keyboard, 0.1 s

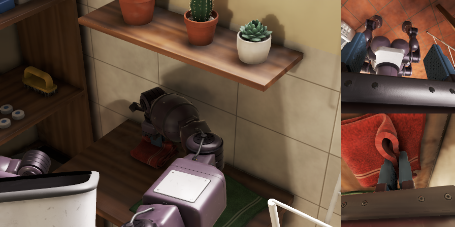R -65 1144 1474, 4 99 10, 52 -11 85, 7. L -359 1087 1074, 0 100 0, 99 0 12, 94. Camera 1988, -1 57 82, 100 2 0

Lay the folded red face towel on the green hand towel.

R> a1 r1 s1 k1 j1 x3
